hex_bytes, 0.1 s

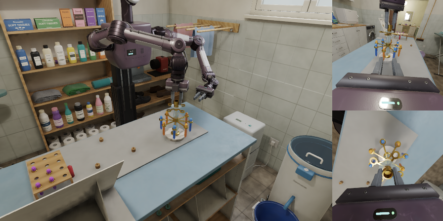R 60 477 937, 0 100 0, 96 0 -29, 29. L 201 546 1119, -59 16 -79, -80 0 60, 25. Base. Camera 1521, 1 49 87, 100 -1 0

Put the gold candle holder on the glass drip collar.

7FD7F67FF8007FFAABD3C800800800800800800C63800800800
